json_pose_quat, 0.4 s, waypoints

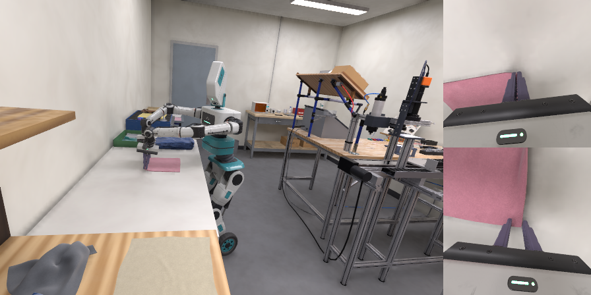R 557 -179 840, -1 11 -99, 95 -31 -4, 30. L 620 52 850, 6 -21 -98, 93 -35 14, 3. Base. Camera 945 1485 1455, -51 -81 -29, -85 51 9
{"right": {"position": [0.557, -0.179, 0.840], "rotation": [0.046, -0.809, -0.585, -0.028], "gripper": 0.030}, "left": {"position": [0.620, 0.052, 0.850], "rotation": [0.105, 0.821, 0.560, -0.032], "gripper": 0.003}, "base": [0.000, 0.000, 0.000]}

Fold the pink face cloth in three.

{"right": {"position": [0.557, -0.178, 0.833]}, "left": {"position": [0.620, 0.051, 0.850], "rotation": [0.106, 0.821, 0.560, -0.032], "gripper": 0.000}}
